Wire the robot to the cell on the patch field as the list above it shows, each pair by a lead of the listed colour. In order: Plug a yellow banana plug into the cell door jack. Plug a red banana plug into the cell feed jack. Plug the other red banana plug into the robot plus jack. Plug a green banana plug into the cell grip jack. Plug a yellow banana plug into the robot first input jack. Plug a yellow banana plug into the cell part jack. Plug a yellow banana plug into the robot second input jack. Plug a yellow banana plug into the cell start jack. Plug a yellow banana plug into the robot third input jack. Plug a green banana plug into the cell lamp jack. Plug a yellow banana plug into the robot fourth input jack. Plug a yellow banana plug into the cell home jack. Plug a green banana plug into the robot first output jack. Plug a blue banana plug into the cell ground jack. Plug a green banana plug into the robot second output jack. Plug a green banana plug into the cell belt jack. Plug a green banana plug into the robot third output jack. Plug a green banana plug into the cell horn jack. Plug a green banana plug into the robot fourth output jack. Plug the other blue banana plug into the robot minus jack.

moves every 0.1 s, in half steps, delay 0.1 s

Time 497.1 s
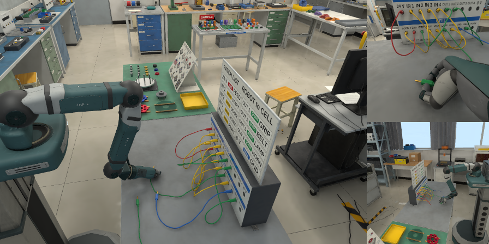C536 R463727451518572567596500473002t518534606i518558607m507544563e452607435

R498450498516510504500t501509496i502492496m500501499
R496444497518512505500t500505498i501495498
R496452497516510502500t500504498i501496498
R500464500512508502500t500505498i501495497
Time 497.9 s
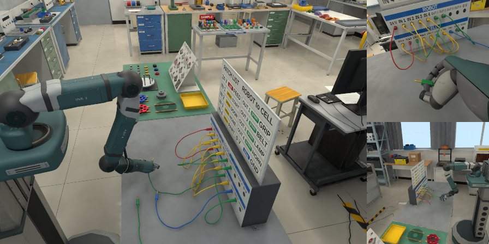C536 R462713451523563574593508465002t518534606i518558608m507545563e452598435

hold
hold
R500500500500500500500
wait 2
R510482485505510505500
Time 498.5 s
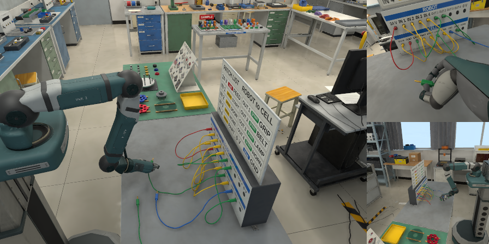C536 R462713451523563574593508465002t518534606i518558608m507545563e452598435

R521462467510520512500
R533438442516534516500
R541422427521542519500
R546410422525546520500t501505498i501495497
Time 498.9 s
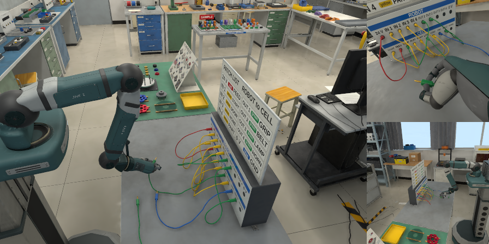C536 R469701441532558575583522448002t518534606i518558608m507545563e454584426

R550408422525548520500t501506497i501494496
R560414422525548520500t501507497i501493496
R572426420523548520500t501508496
R590444424520544517500t501509495i502491495
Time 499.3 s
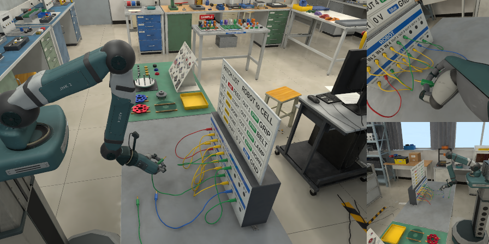C536 R481684426549550571557543430002t518534606i518558608m507545563e450561411

R604460428518540517500t501510494i502490494
R615478434514534514500t501510495
R620492437510528514500t501511495
R626498442508522513500
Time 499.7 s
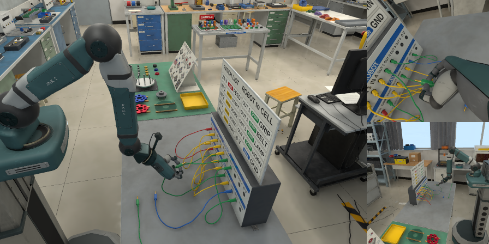C536 R504679413561548563534556424002t518535606i518558608m507545563e447553401

R625500450506520511500
R614510464507514509500
R602520481505510507500
R592530493503504507500
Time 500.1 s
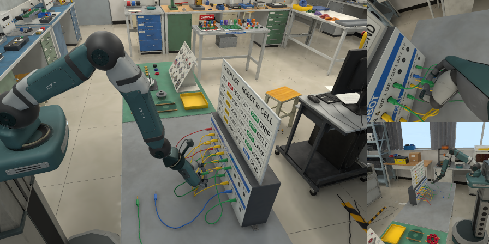C536 R528681406564550559522562424002t518535606i518558608m507545563e450558397

R581532500
R564526505
R546516507500498500500
R526508504
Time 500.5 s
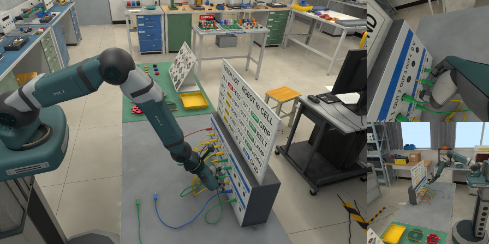C536 R542686407563551559520562425002t518535606i518558608m507545563e455568398

R512504502t500508496i501492496
R504502501500500500500t500505498i501495497
hold
R500500498
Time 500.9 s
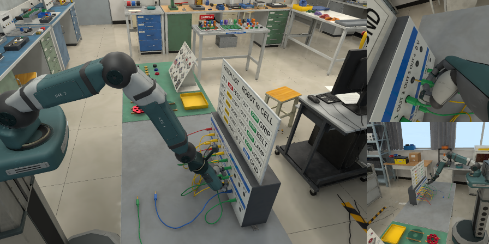C536 R543686407563551559520562425002t518535606i518558608m507545563e456569398

hold
hold
hold
R504500503496496497500t500506497i501494497
R505502505495494495500i501493496
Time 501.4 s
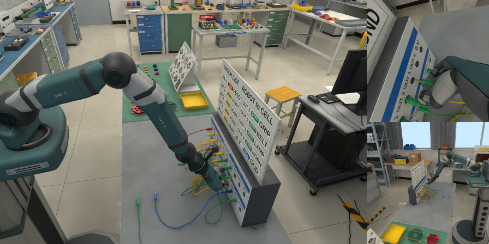C536 R544686407563551559522562424002t518535606i518558608m507545563e456569398

R507504505496494497500
R506504503
R506504501
R504504501
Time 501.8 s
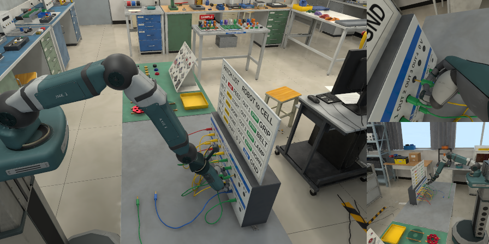C536 R545687408562551560524560424002t518535606i518558608m507545563e456571398

R504506501
R504504501
R504498501499500508500
R502492500499500518500
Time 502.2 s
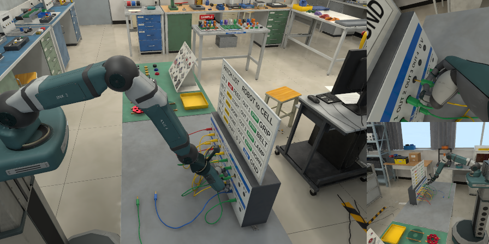C536 R546688408561552560523560424002t518535606i518558608m507545563e456572398

R502488500498500524500t501507497
R500490500498500524500
R502490500499498522500
R504492501499498518500
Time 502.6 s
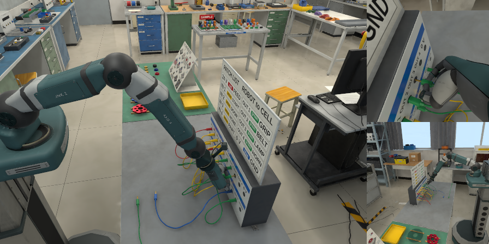C536 R545686408551562560513563423002t518535606i518558608m507545563e456570398

hold
R500498500499500504500
hold
hold
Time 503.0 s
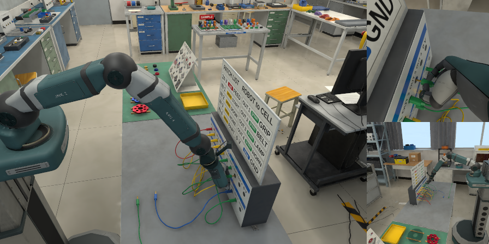C536 R546686408548564560511563423002t519535606i518558608m507545563e456570398

R502500500
R506500503i502492496
R510498503500498498500t500508496
R514498504499498496500t500509496i502491495
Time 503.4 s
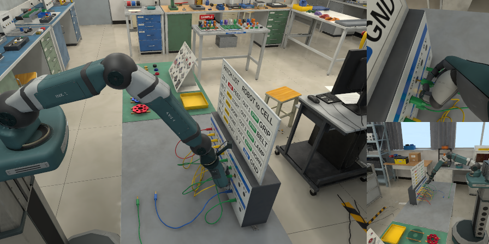C536 R546686409548564560511563423002t518535606i519558608m507545563e456570399

R518498505t501510495i502490494
R519498507t502512494i502488493
R517496507t502513493i502486492
R516496504t502514492i500484490
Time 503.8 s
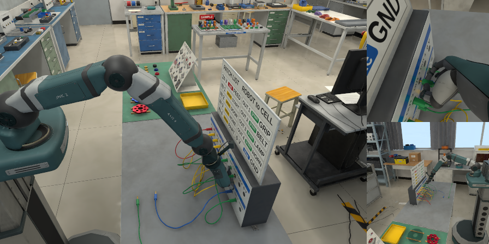C536 R548686409548564560512563423001t517536606i522558608m507545563e457572399

R514494500t503515492i499483489
R512500500i503482488
R512502500
R512500504
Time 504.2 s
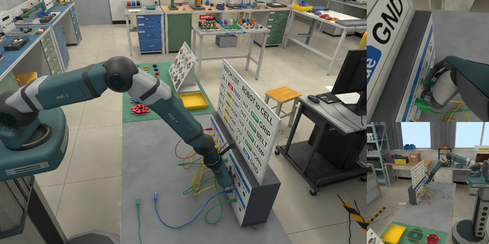C536 R550686409549564560512563423001t515536606i519559608m507545563e457573399

R511500506
hold
R507498505
R500498502
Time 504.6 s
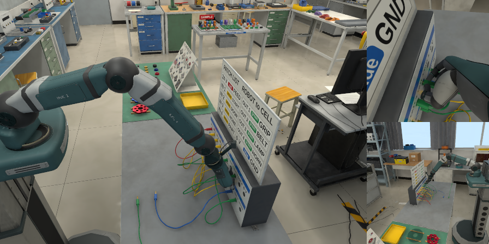C536 R550686409549564560512563423002t516536606i518559608m507545563e457573399

R494500499
hold
R494500499t504515492i503484490
Rt504513493i503486491
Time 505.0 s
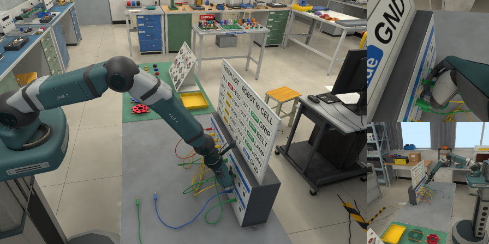C536 R550686409549564560512563423002t518535606i519558608m507545563e457572399

Rt504514492i503485490
Rt503516491i503483489
R500498500
R502496502498498498500
R504494503
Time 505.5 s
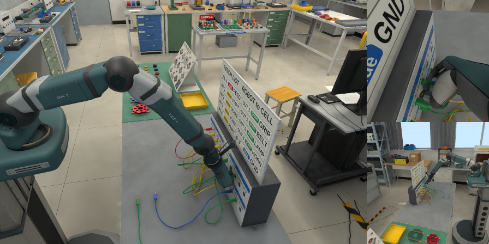C536 R550686409548564560513563423002t518535606i518558608m507545563e457572399

R505492505t503515492i504485490
R508492503t503516491i504483489
R510492501i504483488
R512496500
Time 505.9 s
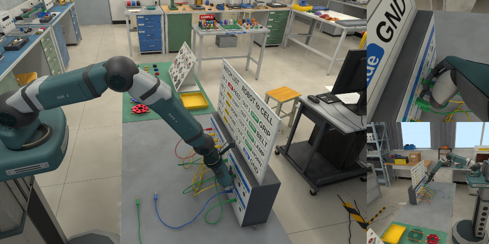C536 R550686409548564560513562423001t518536606i518559609m507545563e457572399

R512498500
R512498504
R511498506500498498500
R511496506
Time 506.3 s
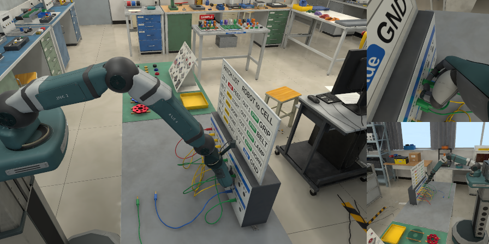C536 R550686410548564560514562423001t518536606i518559608m507545563e457573399

R512494504
R508496501500500500500
R502496500
hold
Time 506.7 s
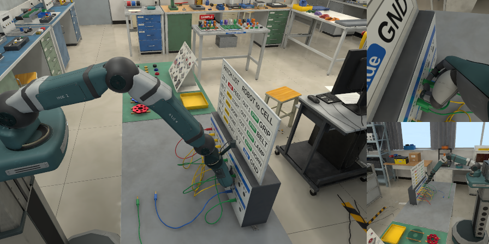C536 R550686410548564560514562423001t518536606i518559608m507545563e457573399

hold
Rt503512494i503486492
R502498500t501504498i501495497
Rt500499500i500501500
Rt500496501i500503500
Rt500494501i499505500
hold
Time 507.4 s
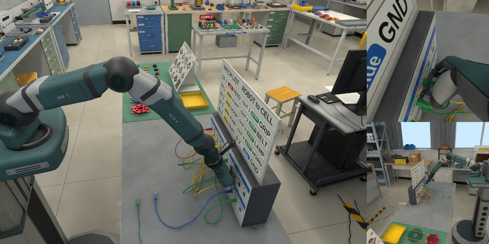C536 R550686410548564560514562423005t518534607i518561609m507545563e457573399

Rt500498500
Rt500500499m500499504
Rt500500499m500499506
Ri500500499
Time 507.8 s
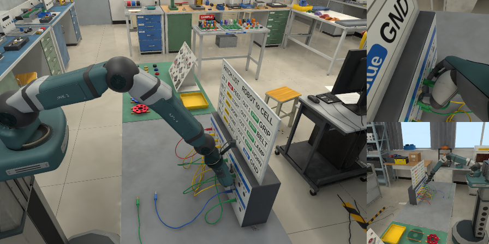C536 R550686410548564560514562423009t518531607i517564608m507545564e457573399

Rt500499500m499500506
R494502499502504500500m499500505
R490506497504510499500m500499505
R486506496506512499500
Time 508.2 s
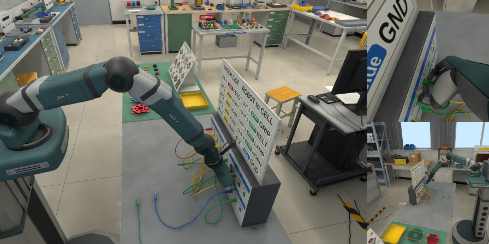C536 R550686409549563560513563423009t518530606i518564608m506544572e457572399

R488506496506510501500m500500502
R492504499504506501500
Rm500500501
hold
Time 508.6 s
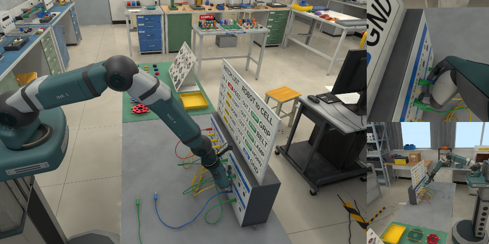C536 R548687409553561559508565425009t518530606i518564608m506543574e457572399

Rm500500502
Rt500505500i501495500m500500501
hold
hold
Rt500497500i500495500m500501500
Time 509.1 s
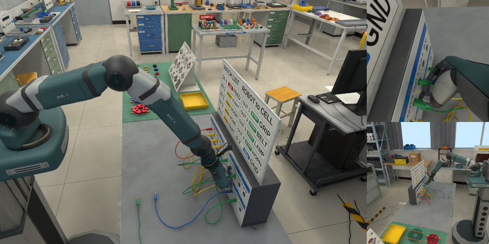C536 R548687409553561559508565425003t518533607i518560608m506543574e457572399

Rt500497500i500495500
Ri500495500
Rt500503498i500497498
Rt501511496i502492495m500500498
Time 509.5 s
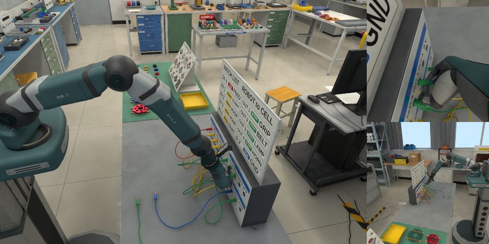C536 R548687409553561559508565425004t518531606i518556608m507544574e457572399

Rt502517492i503486491m500500497
Rt502517491i503485490m500500497
Rt502517491i503484490m500500497
Rm500500497
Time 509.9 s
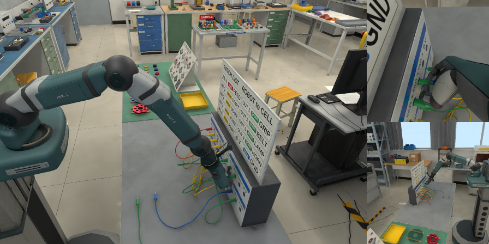C536 R548687409553561559508565425002t518534606i519557608m507544570e457572399

Rm500500497
R506500501t502517490m500500497
R512498504
R515496506m500500497
